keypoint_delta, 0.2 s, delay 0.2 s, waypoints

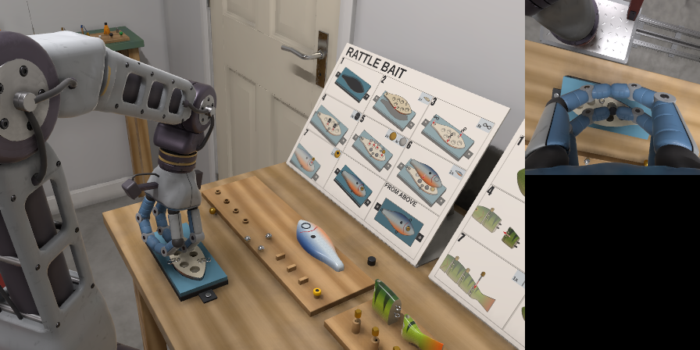R -162 548 696, -18 97 -17, -70 0 71, 0, tips 18 -8 130, 18 5 130, -18 12 130, -18 -12 131. Camera 589, 0 50 86, 100 0 0

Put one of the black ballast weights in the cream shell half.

R500503500505499496498500502t500502499i500496498m500495498r500504498
